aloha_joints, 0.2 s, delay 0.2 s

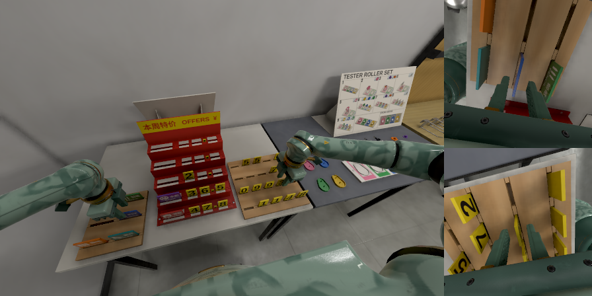R joints 61 66 -85 109 -136 85 111, 379 -336 44, -1 1 -100, -100 0 1, 30. L joints 58 60 -77 116 96 -98 -4, 377 278 71, 0 1 -100, 100 0 0, 30. Torso joints 419. Base. Camera 118 -17 592, 66 -15 -74, -22 -98 0
[1.013, 1.040, -1.347, 2.019, 1.669, -1.707, -0.073, 0.27, 1.060, 1.144, -1.475, 1.905, -2.366, 1.487, 1.943, 0.27, 0.419, 0.000, 0.000, 0.000]

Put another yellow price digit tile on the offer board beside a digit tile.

[1.013, 1.040, -1.347, 2.019, 1.669, -1.707, -0.073, 0.27, 1.061, 1.145, -1.475, 1.904, -2.364, 1.487, 1.940, 0.00, 0.419, 0.000, 0.000, 0.000]
